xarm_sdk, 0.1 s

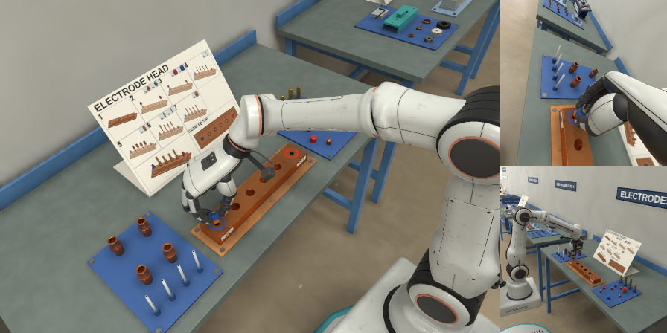R 541 200 82, 0 1 -100, 45 89 1, 15, tips 21 48 176, 34 83 178, 9 84 177, -15 61 79, -31 59 72. Base. Camera 46 449 826, 54 -41 -73, -66 -75 -7
arm.set_servo_cartesian([541.2, 200.4, 81.8, 179.6, 0.1, 153.2])
arm.set_gripper_position(91)
arm.move_thumb(21.4, 48.0, 175.8)
arm.move_index(34.2, 83.4, 178.3)
arm.move_middle(8.9, 84.3, 177.3)
arm.move_ring(-14.6, 61.2, 79.3)
arm.move_little(-31.3, 59.3, 72.4)
base.move(0.0, 0.0, 0.0)

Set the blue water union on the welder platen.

arm.set_servo_cartesian([541.4, 200.0, 80.6, 179.2, -0.1, 153.2])
arm.set_gripper_position(0)
arm.move_thumb(25.4, 79.6, 163.7)
arm.move_index(30.3, 65.9, 171.7)
arm.move_middle(8.2, 70.7, 171.1)
arm.move_ring(-15.0, 61.7, 78.8)
arm.move_little(-30.3, 58.7, 72.8)
base.move(-0.2, 0.0, 0.0)
